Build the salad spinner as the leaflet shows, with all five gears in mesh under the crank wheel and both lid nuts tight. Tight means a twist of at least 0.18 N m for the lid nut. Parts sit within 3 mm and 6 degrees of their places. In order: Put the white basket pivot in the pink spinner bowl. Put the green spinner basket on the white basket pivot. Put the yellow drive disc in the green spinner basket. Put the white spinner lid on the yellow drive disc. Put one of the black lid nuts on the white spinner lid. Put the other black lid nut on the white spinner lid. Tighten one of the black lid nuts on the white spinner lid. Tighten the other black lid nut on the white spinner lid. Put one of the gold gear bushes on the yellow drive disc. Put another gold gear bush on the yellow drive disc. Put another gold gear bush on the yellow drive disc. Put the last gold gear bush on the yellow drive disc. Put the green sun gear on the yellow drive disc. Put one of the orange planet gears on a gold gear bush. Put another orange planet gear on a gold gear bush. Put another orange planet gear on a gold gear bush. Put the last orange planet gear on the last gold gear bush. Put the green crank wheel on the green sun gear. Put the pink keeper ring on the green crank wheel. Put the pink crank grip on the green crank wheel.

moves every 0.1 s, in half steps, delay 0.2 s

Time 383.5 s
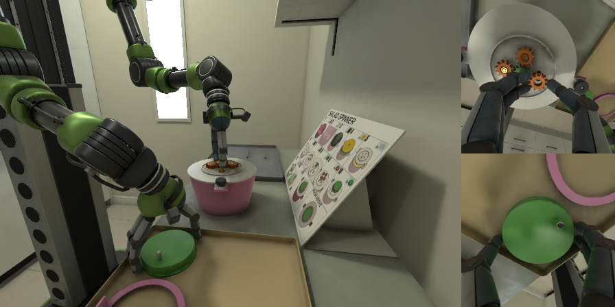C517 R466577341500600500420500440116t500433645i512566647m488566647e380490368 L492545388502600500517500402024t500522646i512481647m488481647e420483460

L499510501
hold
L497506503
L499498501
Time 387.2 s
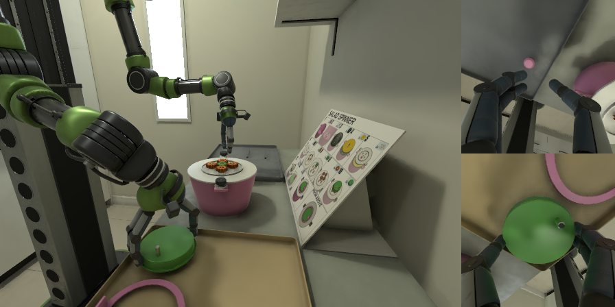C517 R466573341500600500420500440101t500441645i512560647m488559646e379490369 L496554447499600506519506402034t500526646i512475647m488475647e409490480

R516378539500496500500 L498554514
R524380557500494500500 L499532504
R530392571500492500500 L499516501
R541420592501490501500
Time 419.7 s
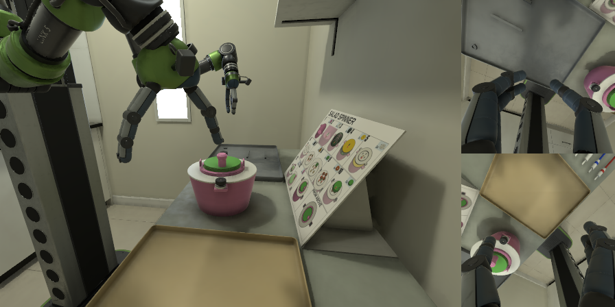C517 R477520333500600500418500443126t500421643i512578644m488577645e389487363 L499520480500600500519500402037t500528646i512473646m488473646e413489487

hold
hold
hold
hold
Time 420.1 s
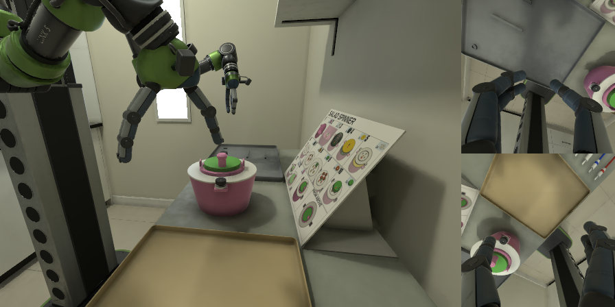C517 R477520333500600500418500443126t500421643i512578644m488577645e389487363 L499520480500600500519500402037t500528646i512473646m488473646e413489487

done
